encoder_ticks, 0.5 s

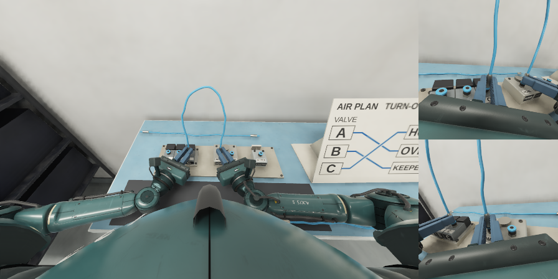R joints 36 42 -90 121 -55 -60 -81, 429 -45 73, 91 41 -6, 41 -91 0, 10. L joints 29 49 -81 122 121 49 101, 431 82 74, 90 -44 -6, -44 -90 -1, 10. Torso joints 420. Base. Head 0 48. Camera 108 0 497, 67 0 -74, 0 -100 0
2461,2521,1019,3419,1421,1370,1124,10,2380,2611,1124,3439,3426,2605,3200,10,420,0,0,2048,2049,2594

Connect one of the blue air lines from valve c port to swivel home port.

2461,2520,1019,3416,1420,1371,1127,31,2378,2610,1123,3437,3423,2606,3202,30,421,0,0,2048,2049,2594
